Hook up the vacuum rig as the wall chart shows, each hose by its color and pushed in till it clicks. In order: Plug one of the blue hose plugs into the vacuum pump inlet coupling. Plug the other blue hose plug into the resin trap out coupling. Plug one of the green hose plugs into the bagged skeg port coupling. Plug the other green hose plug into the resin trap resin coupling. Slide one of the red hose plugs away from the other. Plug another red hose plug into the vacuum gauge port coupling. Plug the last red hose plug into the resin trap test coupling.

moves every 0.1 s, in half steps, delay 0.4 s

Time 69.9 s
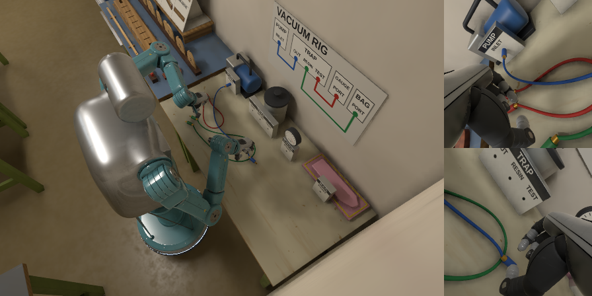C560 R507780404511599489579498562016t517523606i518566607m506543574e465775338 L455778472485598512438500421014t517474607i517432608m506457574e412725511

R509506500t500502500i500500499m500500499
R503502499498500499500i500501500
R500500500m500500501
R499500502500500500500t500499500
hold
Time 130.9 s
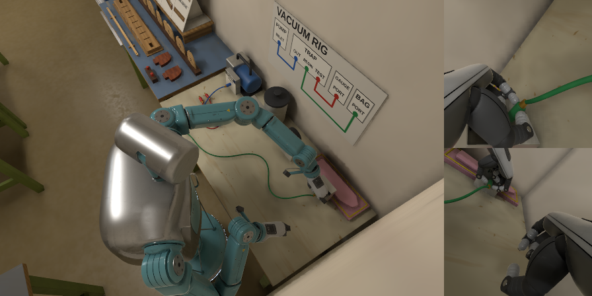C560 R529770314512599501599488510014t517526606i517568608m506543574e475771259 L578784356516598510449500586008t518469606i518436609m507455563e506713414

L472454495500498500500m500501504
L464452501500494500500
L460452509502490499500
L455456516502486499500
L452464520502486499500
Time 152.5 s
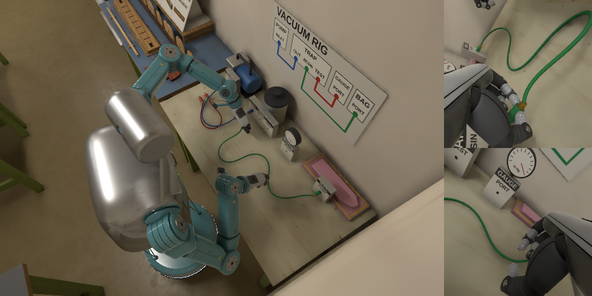C560 R516770362511599505592488538014t517526606i517568608m506543574e481771294 L508783442517598510451500587004t517467607i519441608m507456566e430707484

L509502504
L510502507500498500500
L510502507
L511502505
L509502504
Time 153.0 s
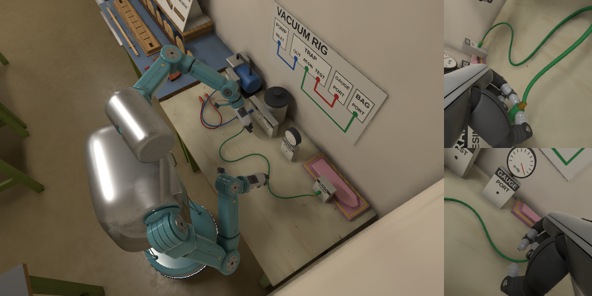C560 R516770362511599505592488538014t517526606i517568608m506543574e481771294 L511784443518598510450500586004t517467607i519441608m507456566e431708483

L509502504
L511500505
L511500505
L509500504
L509500504
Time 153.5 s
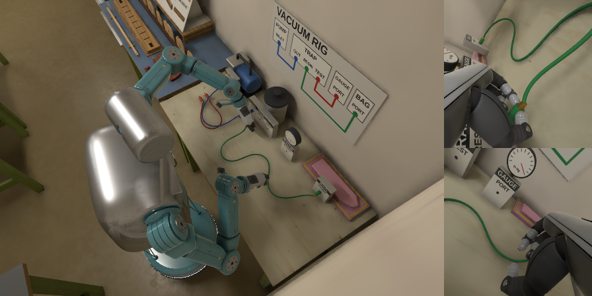C560 R516770361511599505592488538014t517526606i517568608m506543574e481771294 L513784445517598510449500586004t517467607i519441608m507456566e433709482

L511500505
L510500507
L510500507
L511500505
L509500504
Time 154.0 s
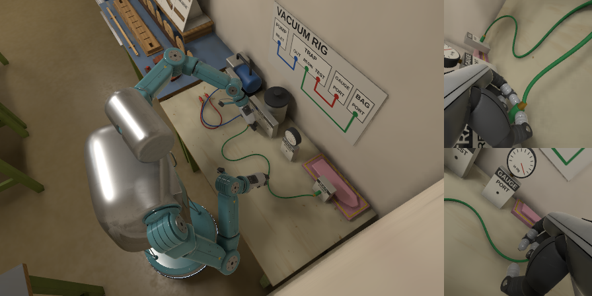C560 R516770362511599505592488538014t517526606i517568608m506543574e481771294 L516784446517598510449500586004t517467607i519441608m507456566e434711482

L505500504
hold
hold
hold
L502500501
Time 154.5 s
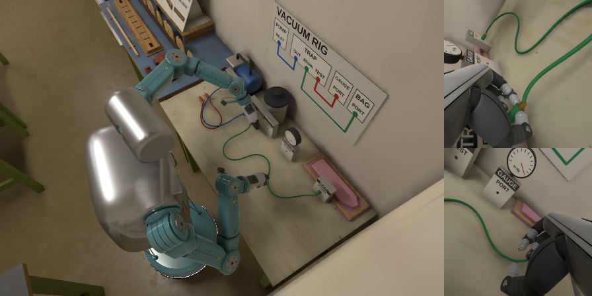C560 R516770362511599505592488538014t517526606i517568608m506543574e481771294 L519784447517598510449500586004t517467607i519441608m507456566e436712481

L503500502
L503500502
L502500504
L502500504
L503500502
hold
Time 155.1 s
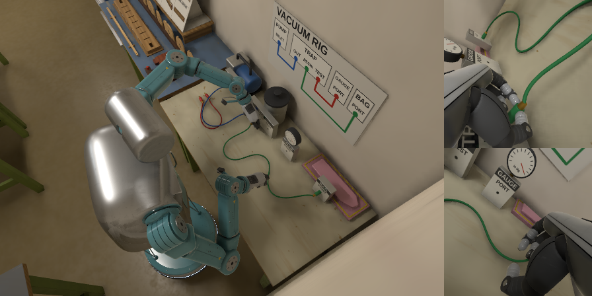C560 R516770362511599505592488538014t517526606i517568608m506543574e481771294 L519784448517598511449500586004t517467607i519441608m507456566e436712480

L503500500
L502500501
L502500501
L502500501
L503500502
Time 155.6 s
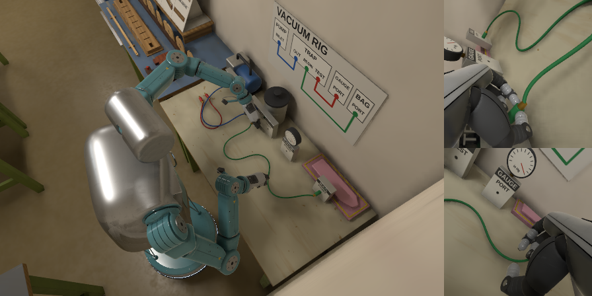C560 R516770361511599505592488538014t517526606i517568608m506543574e481771294 L520784449518598511449500586004t517467607i519441608m507456566e436712480

hold
L503502500e504494498
L504500501
L505498504
L505498504
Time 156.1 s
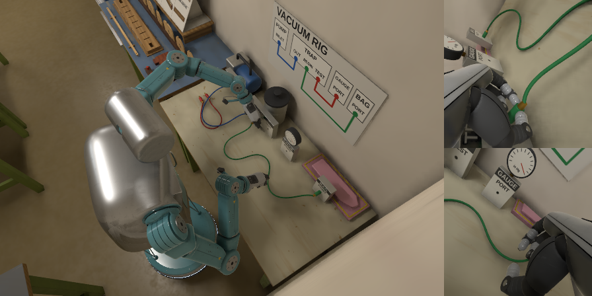C560 R516770362511599505592488538014t517526606i517568608m506543574e481771294 L520784449518598511449500586004t517467607i519441608m507456566e437712480

L504500505
hold
L500500500t501496498m500500499
Lm500499498
hold
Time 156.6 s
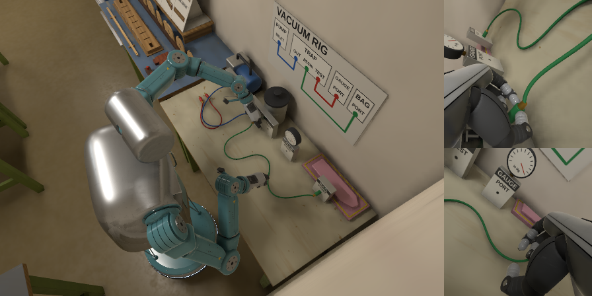C560 R516770361511599505592488538014t517526606i517568608m506543574e481771294 L521784450517598510449500586004t517467607i519441608m507456566e438712479

Lm500499498
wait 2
L499500502t501495497i501506497
Lt501494496i501507496
hold
Lt501493497i502508496
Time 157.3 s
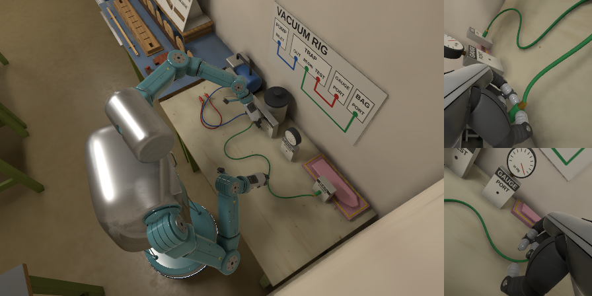C560 R516770361511599505592488538014t517526606i517568608m506543574e481771294 L521785450518598511449500586004t518467606i519441608m507455563e438712480

Lt501492496i502510495
L499498502
Lt500494497i500507496m500500499
L502498501t501494497
L503500502t501493496i501509495
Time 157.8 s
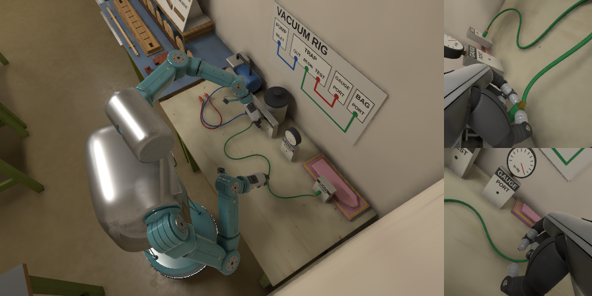C560 R516770361511599505592488538014t517526606i517568608m506543574e481771294 L521785450518598511449500586003t518466606i519441608m507455563e437712480

L505500504t502491495i502511494
L505498504t502489495i503513493
L506498505t502488494i503514492
Lt501486493i501515491
L506500502t501485492i499515490
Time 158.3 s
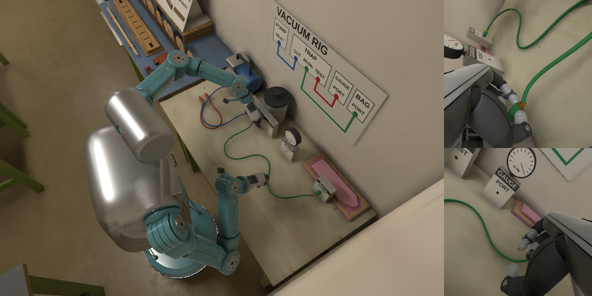C560 R516770361511599505592488538014t517526606i517568608m506543574e481771294 L521784450517598510449500586003t517466606i518441608m507455562e438712480

hold
L508500503
L508500503
L506500505
L506500505
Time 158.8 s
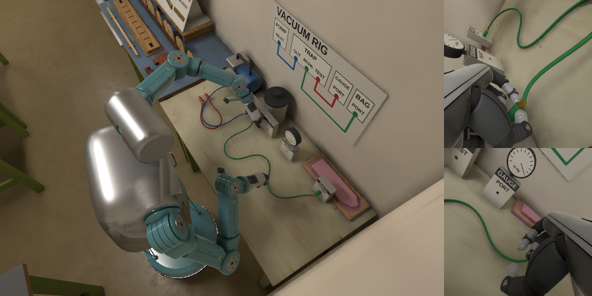C560 R516770361511599505592488538014t517526606i517568608m506543574e481771294 L522784450517598510449500586002t518466605i520442608m507455562e438712479

L508500506
L510498507
L510498507
L511498508
hold
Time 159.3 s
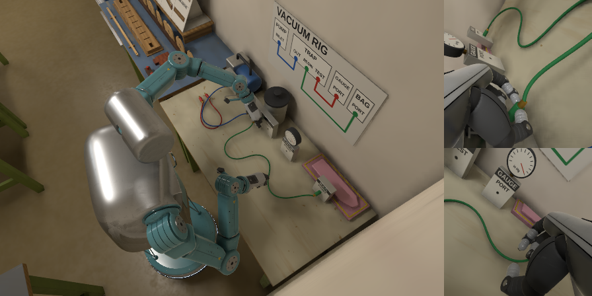C560 R516770361511599505592488538014t517526606i517568608m506543574e481771294 L522784450517598510449500586002t519466605i520442608m507455562e439713479

L511498508
L513498509
Lt500486493
L513498509
L512498511
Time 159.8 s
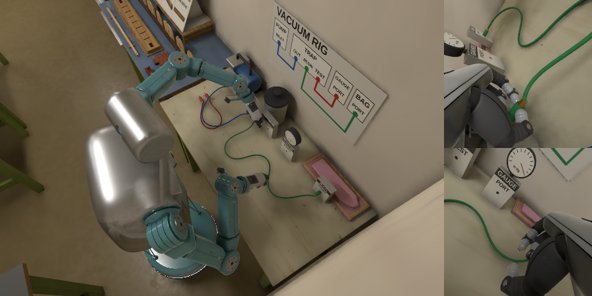C560 R515770361511599505592488538014t517526606i517568608m506543574e481771294 L523784450517598510449500586002t519466605i520442608m507455562e439713479

L513498512
L513498512
hold
L512498511
hold
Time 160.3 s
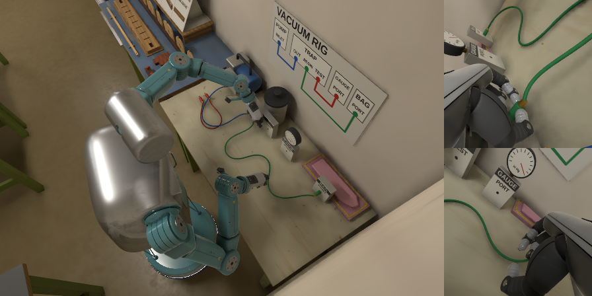C560 R516770361511599505592488538014t517526606i517568608m506543574e481771294 L523785451517598510449500586002t519466605i520442608m507455562e440713478

hold
L509498509
L505498506
L502498504
L500496503
L498498503500498500500
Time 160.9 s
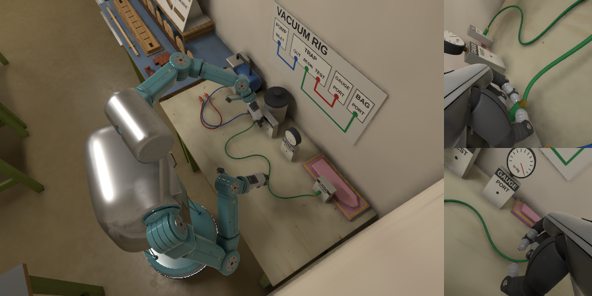C560 R515770361511599505592488538014t517526606i517568608m506543574e481771294 L524785451517598510449500586002t520466605i520442607m507455562e440714478

L496498502
L494498501
L494498498
L494498498t502487494i502516489
hold
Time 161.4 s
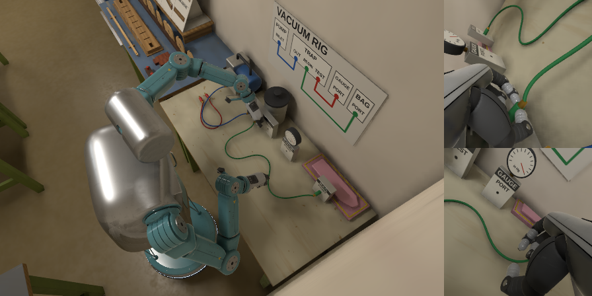C560 R516770361511599505592488538014t517526606i517568608m506543574e481771294 L524785451518598511449500586002t519466605i520442608m507455562e439713479

hold
hold
hold
L497498500t502493497i502509495
L499498502t500499500i500501500
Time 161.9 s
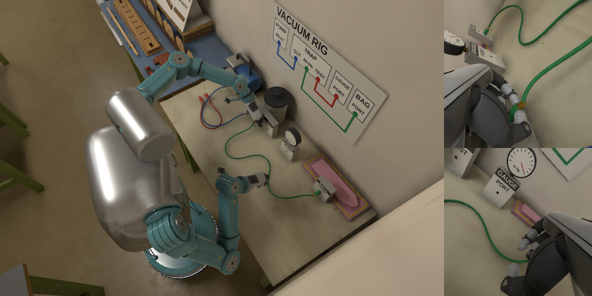C560 R516770362511599505592488538014t517526606i517568608m506543574e481771294 L523785451517598511448500586002t517466606i518442608m507455562e439713479

Lt500501500i500499500
Lt500502500i500499499
Lt500503501i500499499
L498498499t500503501i500498499
L492488497t500506501i499494499m500501504
L486476492t500504499i499494499m500501506
L483470490i500497500m500500506
